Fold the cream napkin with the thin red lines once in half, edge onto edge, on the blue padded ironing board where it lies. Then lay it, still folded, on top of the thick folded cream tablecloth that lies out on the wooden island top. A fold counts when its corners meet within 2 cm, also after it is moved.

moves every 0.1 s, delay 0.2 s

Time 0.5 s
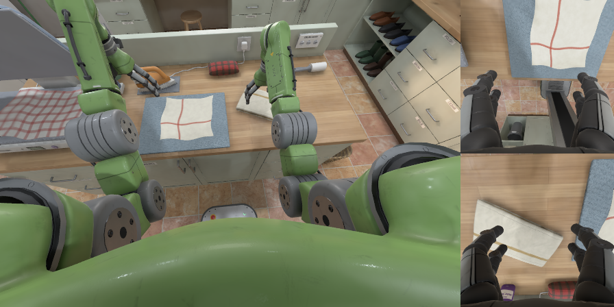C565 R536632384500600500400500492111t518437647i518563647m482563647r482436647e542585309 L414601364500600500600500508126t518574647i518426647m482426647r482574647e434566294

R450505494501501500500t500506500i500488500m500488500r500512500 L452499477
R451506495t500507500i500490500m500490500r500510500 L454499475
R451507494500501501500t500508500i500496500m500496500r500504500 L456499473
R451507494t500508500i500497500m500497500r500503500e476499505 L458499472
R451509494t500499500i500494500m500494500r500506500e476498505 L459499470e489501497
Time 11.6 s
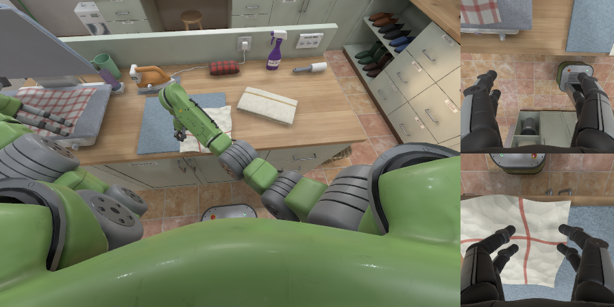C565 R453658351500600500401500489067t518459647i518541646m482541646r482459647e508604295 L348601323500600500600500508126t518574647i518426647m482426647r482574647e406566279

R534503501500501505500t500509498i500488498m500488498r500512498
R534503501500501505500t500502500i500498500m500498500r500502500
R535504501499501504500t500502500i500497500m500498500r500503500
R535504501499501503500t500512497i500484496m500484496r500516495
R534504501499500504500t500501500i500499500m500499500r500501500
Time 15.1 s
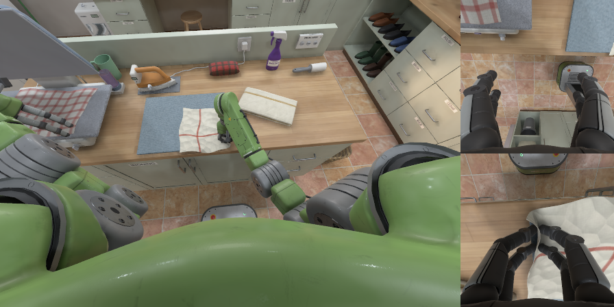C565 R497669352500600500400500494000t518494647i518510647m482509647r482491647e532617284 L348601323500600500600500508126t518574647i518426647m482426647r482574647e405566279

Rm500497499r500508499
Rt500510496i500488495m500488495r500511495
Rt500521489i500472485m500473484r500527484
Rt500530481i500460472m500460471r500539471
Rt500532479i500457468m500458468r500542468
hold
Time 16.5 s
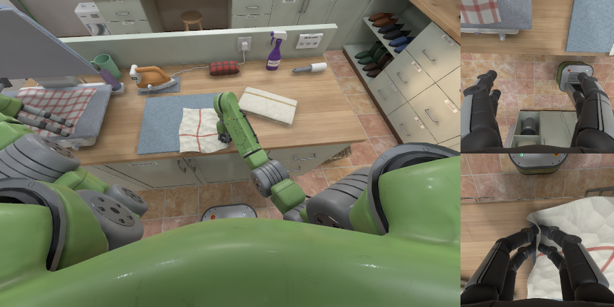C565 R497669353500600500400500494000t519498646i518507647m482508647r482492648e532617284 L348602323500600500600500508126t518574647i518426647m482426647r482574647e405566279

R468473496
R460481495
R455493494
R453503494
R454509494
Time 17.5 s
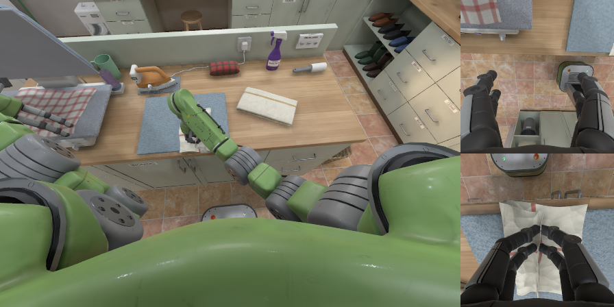C565 R457663348501600500400501494000t519498646i518507647m482508647r482492648e510608293 L348602323500600500600500508126t518574647i518426647m482426647r482574647e406566279

R484504498
R493502498
R499500499
hold
hold
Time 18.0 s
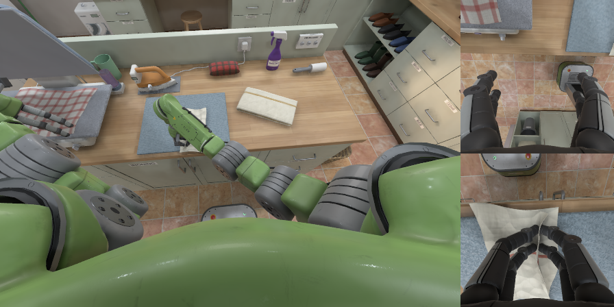C565 R445667347501600500400501494000t519498646i518507647m482508647r482492648e502605295 L348602323500600500600500508126t518574647i518426647m482426647r482574647e406566279

hold
R501499499500503500500
R501499499500505500500
R501499499500505500500
R501499499500504500500
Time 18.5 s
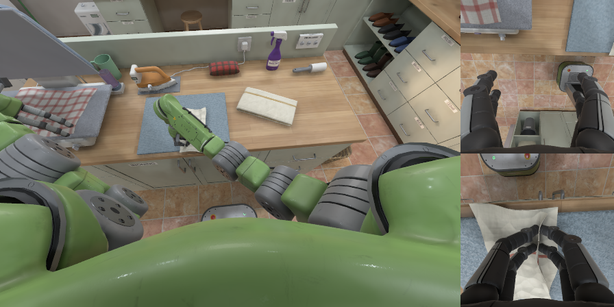C565 R445667348500600500400500495000t519498646i518507647m482508647r482492648e502605295 L348602323500600500600500508126t518574647i518426647m482426647r482574647e406566279

hold
hold
hold
R500499499t500527481i500459469m500459469
R499499499t500516488i500471480m500470480r500530479
R498499499t500494498i500497495m500496495r500504494
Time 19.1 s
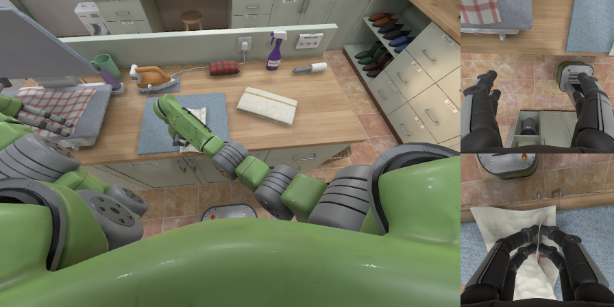C565 R445667348500600500400500501000t519498646i518507647m482508647r482492648e502605295 L348602323500600500600500508126t518574647i518426647m482426647r482574647e406566279

R497499498t500479500i500516499m500516499r500485498
R497499498500499501500t499477502i500521501m500520501r500481500
R497499499501498501500t499480502i500521502m500521502r500480502
R497497499501497500500t500493501i500510501m500510501r500491501
R497496499500497500500t500499500i500502500m500503500
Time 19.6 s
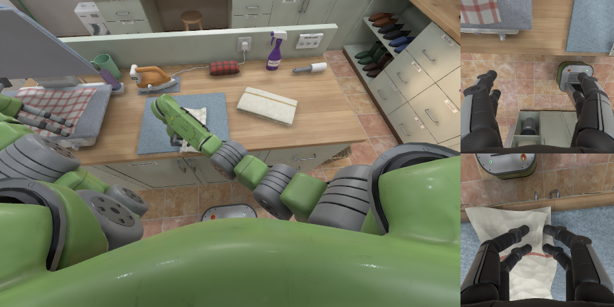C565 R442667347500600500400500500028t518477646i518521646m482521646r482479646e501604296 L348602323500600500600500508126t518574647i518426647m482426647r482574647e406566279

R496494499500498500500t500502500m500499500r500501500
R496491499500498500500
R496487498500498500500
R496485498500498500500
R497485498
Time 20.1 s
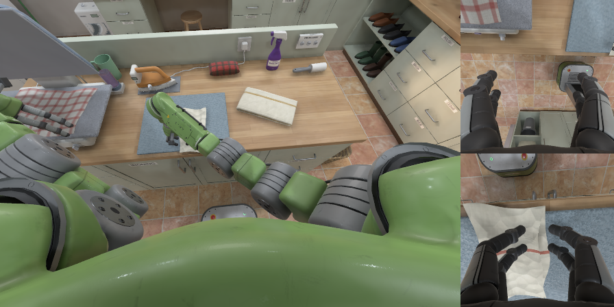C565 R440664347500600500400500496036t518474647i518526646m482526647r482474646e499602296 L348602323500600500600500508126t518574647i518426647m482426647r482574647e406566279

R501487499
R512496500
R521506501
R520516497
R513519495e509509495 Le498502501
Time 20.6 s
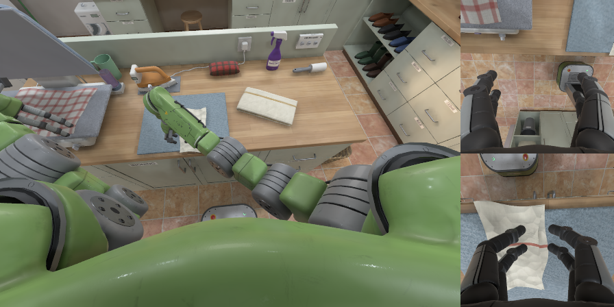C565 R442660347500600500400500494036t518474647i518526646m482526647r482474646e499601296 L348602323500600500600500508126t518574647i518426647m482426647r482574647e406566279

R506518493
R501513494
R500507496
R501500498
R502491499
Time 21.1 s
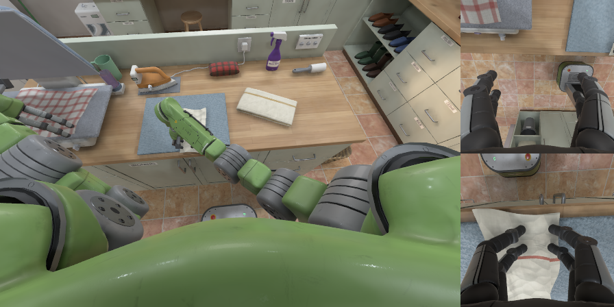C565 R445669345500600500400500494036t518474647i518526646m482526647r482474646e503607293 L348602323500600500600500508126t518574647i518426647m482426647r482574647e405567279

R502485498500498500500
R502483496501492500500
R503484494502486499500
R504486492502483498500
R504487492502482498500
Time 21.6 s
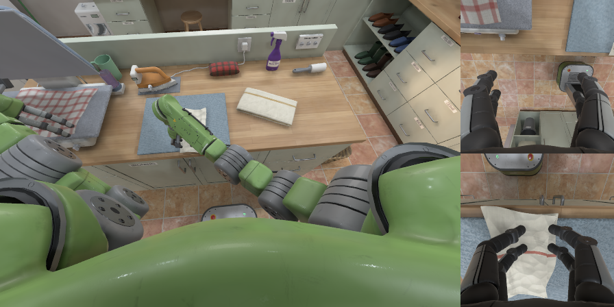C565 R446664344500600501401500486036t518474647i518526646m482526647r482474646e504606293 L348602323500600500600500508126t518574647i518426647m482426647r482574647e406567279

R504489493502482498500
R503491494502482498500
R503494495502483498500
R503496496502483498500
R502498496502482498500
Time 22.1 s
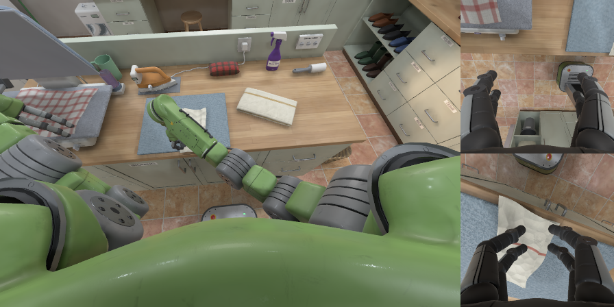C565 R447658341502600505410504457036t518474647i518526646m482526647r482474646e505606289 L348602323500600500600500508126t518574647i518426647m482426647r482574647e406567279

R501498496502482498500
R502499496502482498500
R502498497502483498500
R503498497502483498500
R503499497502482499500
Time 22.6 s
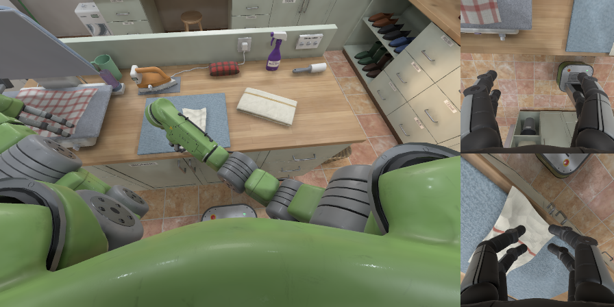C565 R448657340504599511433510427036t518474647i518526646m482526647r482474646e506606286 L348602323500600500600500508126t518574647i518426647m482426647r482574647e406567279

R502499497502482499500
R502499497502483498500
R502500496502483498500
R502500496502482498500
R502499497502482498500
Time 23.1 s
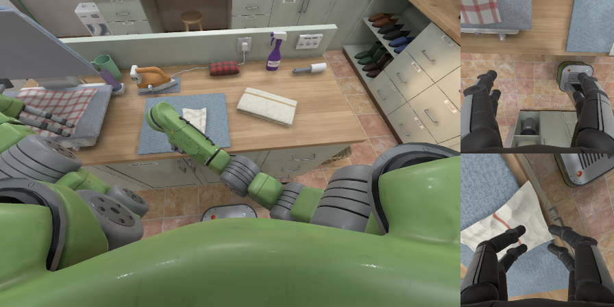C565 R448657339503599515458514411036t518474647i518526646m482526647r482474646e508607284 L348602323500600500600500508126t518574647i518426647m482426647r482574647e406567279

R502499497502483499500
R503499497502483499500
R503499497503483499500
R502499497502486499500
R501499498501490499500
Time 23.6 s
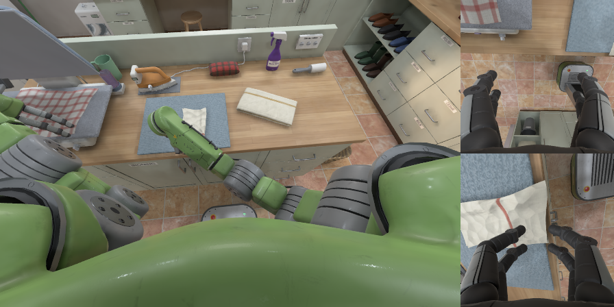C565 R449657338500598519490519402036t518474647i518526646m482526647r482474646e511608281 L348602323500600500600500508126t518574647i518426647m482426647r482574647e406567279

R501499499501495499500
hold
hold
R502509498501500500500
R502518498502500501500
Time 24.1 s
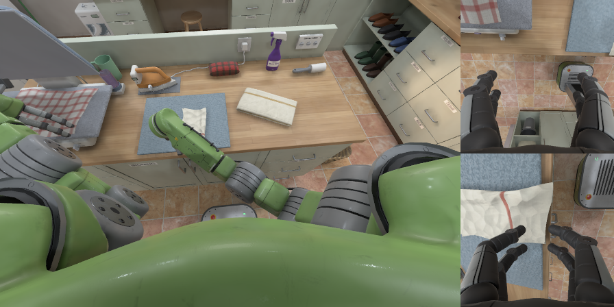C565 R449657337499598521506521402036t518474647i518526646m482526647r482474646e512609279 L348602323500600500600500508126t518574647i518426647m482426647r482574647e406567279

R501524499503500501500
R501526499
R501522499
R501515499
R501507499
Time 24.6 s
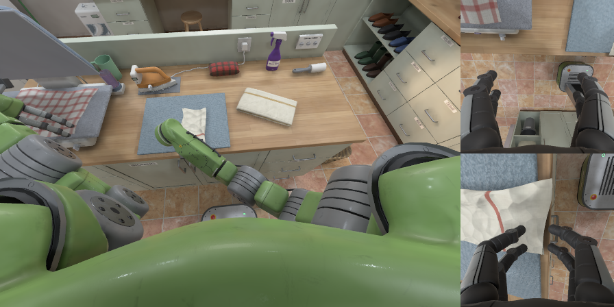C565 R449668337498597524506524403036t518474647i518526646m482526647r482474646e513613278 L348602323500600500600500508126t518574647i518426647m482426647r482574647e406567279

hold
hold
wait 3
R501499499501500500500t500501500m500499500
R501500500503500500500t500505500i500495500m500495500r500505500
R501500501505500501500
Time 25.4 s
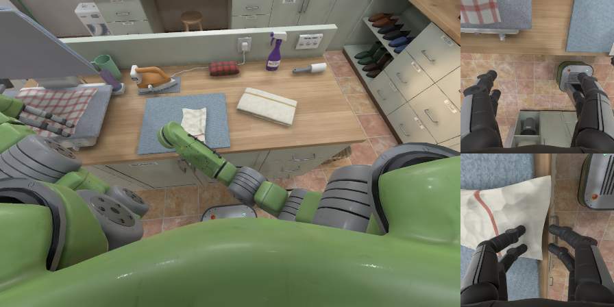C565 R449671337498597524506524403036t518474647i518526646m482526647r482474646e514615278 L348602323500600500600500508126t518574647i518426647m482426647r482574647e406567279

R501500502506500501500t500505500m500495500
R502500502505500500500t500505500i500495500m500495500r500505500
R501499502503500500500t500505500i500495500m500495500r500505500
R501498501500500500500t500505500i500495500m500495500
R501497503492500499500t500505500i500495500m500495500r500505500
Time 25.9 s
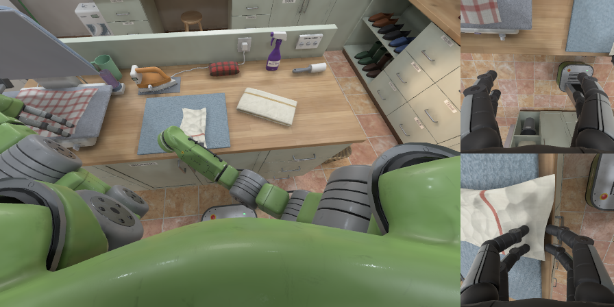C565 R449671339498595532506532405024t518480647i518521646m482520647r482479646e515616276 L348602323500600500600500508126t518574647i518426647m482426647r482574647e406567279

R500496504485500499500t500505500i500495500m500495500r500505500
R500496505482500499500t500505500i500495500m500494500r500505500
R501497505482500498500t500505500i500495500m500494500r500505500
R501498504486500499500t500506500i500495500m500493499r500506500
R502499503492500499500t500506500i500494500m500492499r500506500
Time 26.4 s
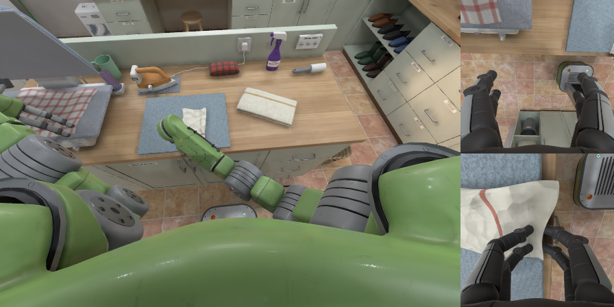C565 R449670340499599515506515401011t518488647i518514647m482515647r482485647e510611283 L348602323500600500600500508126t518574647i518426647m482426647r482574647e405567279

R502500501496500500500t500506500i500494500m500493499r500506500
R502501500t500506499i500494499m500493499r500507499
Rt500507499i500493499m500493499r500507499
Rt500503499i500497499m500494500r500507499
Rm500493500r500503499
